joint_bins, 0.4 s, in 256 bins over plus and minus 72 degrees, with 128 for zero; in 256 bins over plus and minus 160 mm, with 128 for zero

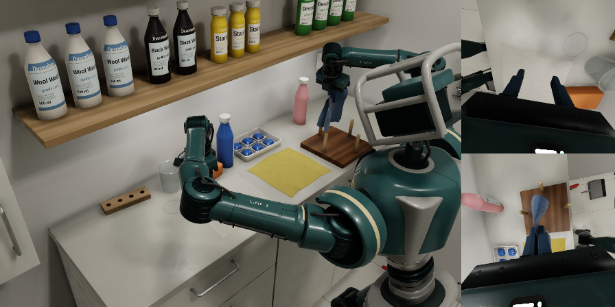R joints 133 45 -122 90 -82 100 -60, 494 -347 246, 9 -38 -92, -99 -10 -6, 4. L joints 105 44 -100 85 -77 89 -54, 521 243 133, 0 -6 -100, 100 -7 0, 54. Torso joints 376. Base. Camera -288 839 916, 63 -55 -56, -66 -75 0

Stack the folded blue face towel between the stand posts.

121 134 123 119 122 126 123 0 128 128 128 128 128 128 128 126 128 128 128 128
